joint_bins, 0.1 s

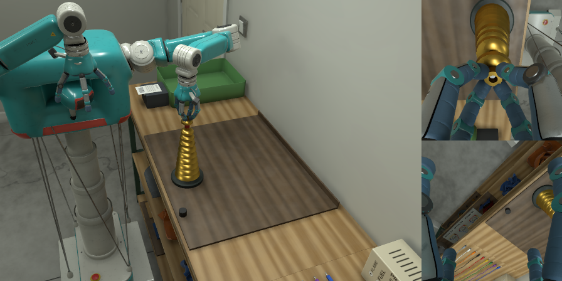R joints 112 16 -50 75 106 -115 0, 351 51 451, 0 0 -100, 0 100 0, 126, tips 0 -73 123, 72 0 123, 0 72 123, -72 0 123. L joints 50 97 -30 133 -70 96 8, 300 366 288, 0 0 -100, 71 -71 0, 12, tips 0 15 124, 13 0 123, 0 -10 124, -12 0 123. Torso joints 534. Base. Camera 1346 36 998, -75 30 -60, 35 94 3

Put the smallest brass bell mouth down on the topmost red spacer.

128 128 128 128 128 128 128 255 128 128 128 128 128 128 128 128 128 128 128 128 126 127 127 129 125 126 129 1 128 128 128 128 128 128 128 128 128 128 128 128 128 128 128 128
